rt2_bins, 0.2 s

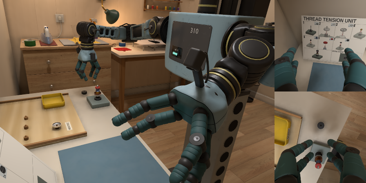R 378 -376 113, 0 -1 -100, -94 -33 0, 34, tips 18 -25 131, 19 25 131, -19 25 131, -19 -25 131. L 480 360 251, 88 9 -47, 11 -99 0, 112, tips 19 66 131, 19 -66 131, -19 -66 131, -19 66 131. Base. Camera 603 543 428, -44 -81 -38, -89 46 6

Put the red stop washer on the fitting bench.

0 128 138 133 128 127 101 177 128 128 128 128 128 128 128 128 128 128 128 128 128 128 128 128 128 128 0 128 128 128 128 128 128 128 128 128 128 128 128 128 128 128
